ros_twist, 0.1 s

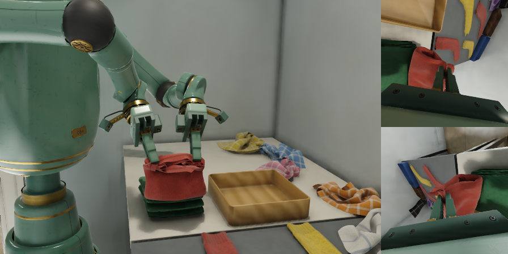R 416 -71 958, 56 -47 -68, -39 58 -72, 7. L 500 -15 958, 32 -64 -70, 39 -58 72, 7. Base. Camera 774 -744 1222, -36 90 -24, 93 37 1

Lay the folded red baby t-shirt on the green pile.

right_twist: {linear: {x: -0.021, y: 0.018, z: -0.018}, angular: {x: 0.00, y: 0.00, z: 0.00}}
right_gripper: {position: 0.004}
left_twist: {linear: {x: -0.016, y: 0.026, z: -0.009}, angular: {x: 0.00, y: 0.00, z: 0.00}}
left_gripper: {position: 0.004}
cmd_vel: {linear: {x: 0.000, y: 0.000}, angular: {z: 0.00}}
